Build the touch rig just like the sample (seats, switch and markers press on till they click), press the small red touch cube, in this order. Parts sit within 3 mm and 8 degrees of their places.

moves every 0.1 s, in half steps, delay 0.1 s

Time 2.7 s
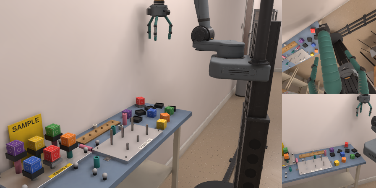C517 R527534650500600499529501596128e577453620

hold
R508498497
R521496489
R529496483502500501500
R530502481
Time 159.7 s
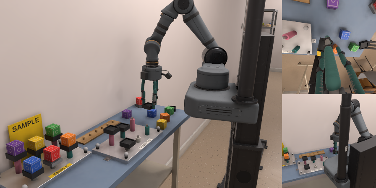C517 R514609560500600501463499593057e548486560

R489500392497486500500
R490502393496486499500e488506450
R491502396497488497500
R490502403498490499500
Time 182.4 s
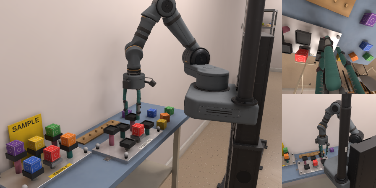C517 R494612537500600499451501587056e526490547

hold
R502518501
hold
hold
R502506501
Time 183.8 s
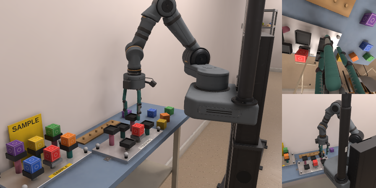C517 R494612537500600500451500587068e526490547

hold
hold
R500480500
R499462507500500500493
R494456534
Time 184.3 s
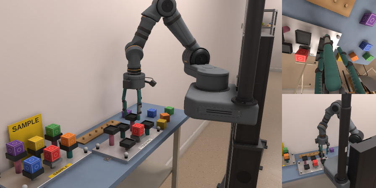C517 R494609537500600500451500587067e528487548

R487460563
R483474586500498500500
R479492599
R480502602501498498500
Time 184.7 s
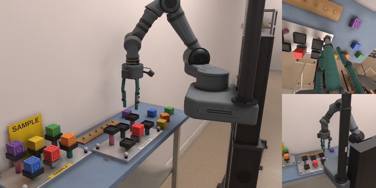C517 R491602552500600499450501587060e531486558

R478506601501498498500
R479514599502498501500
R480524595502498501500
R481542585502498501500
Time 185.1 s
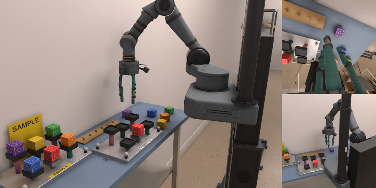C517 R485605576500600498449502586060e526490569

R485556569502498501500
R491556540
R495544514503498503500e487528512
R497526500e493516502
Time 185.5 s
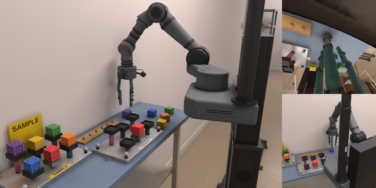C517 R483616586500600498447501585060e521498576

R501510498e500510500
R498504499e501502498
hold
hold
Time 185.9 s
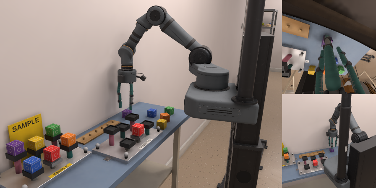C517 R483618586500600499447500585060e520499576

hold
R501512498
R501524498
R500536500
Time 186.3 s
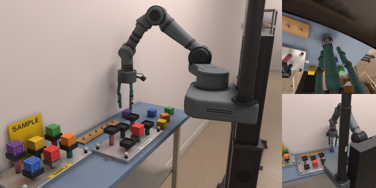C517 R483620586500600499447500585060e519501576

R500540500500500500494
R500534500
R500522500500500500500
R500510500
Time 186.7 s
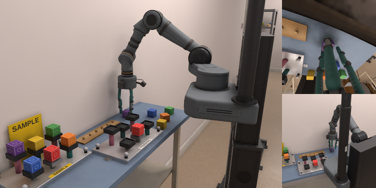C517 R483628586500600499447501585054e516505577

hold
R500500500
R500500500500500500490
hold
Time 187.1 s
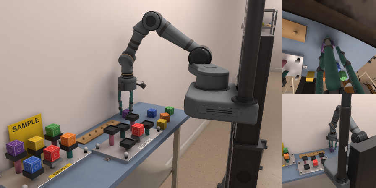C517 R483628586500600499447501585050e515506577

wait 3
R500500500500500500496
hold
hold
R498480499
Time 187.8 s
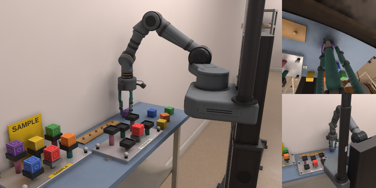C517 R483628586500600499447501585047e515506577

R500456494
R499430477501500498500
R496416459
R492422437501502496500
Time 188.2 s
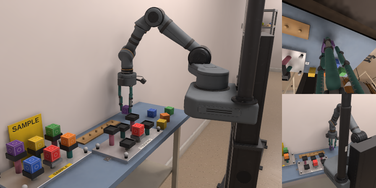C517 R483617582500600500447500585047e521496572

R489436418500502494500
R486450407
R485462402500502497500
R485474396501502496500
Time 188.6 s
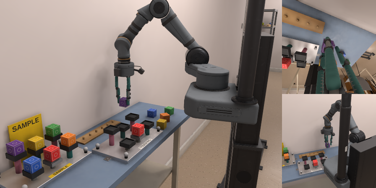C517 R480603565502600500448501586047e522489560

R485480393e488498444
R485486393500500497500
R486492395498502496500
R485496393
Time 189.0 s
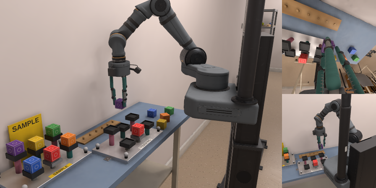C517 R477599539505600501450501586047e519489548

R483498392
R483498392498500499500
R485498393500502497500
R485500396
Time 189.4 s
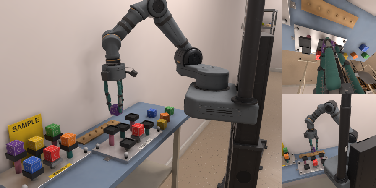C517 R474599518507600501450502587047e513491534

R485502402498500499500
R491512431
R495520466
R496518489499500502500
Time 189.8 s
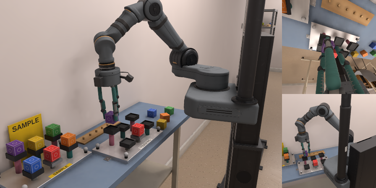C517 R472601500508600502451503587047e508495524

hold
R500502500
hold
hold
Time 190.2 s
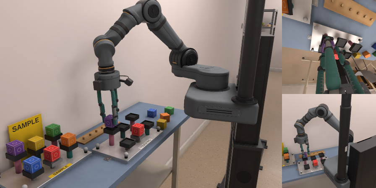C517 R472602499508600501451503587047e508495524

hold
R502506501500502500490
R503512500
R501512498
R498506499
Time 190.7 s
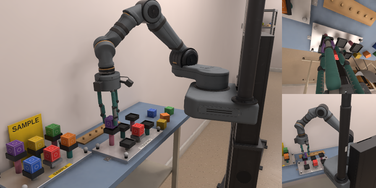C517 R472604499508600501452503587047e507496523

R496502499
R493502499499500502500
R496504499498500506500
R500506500498500511500
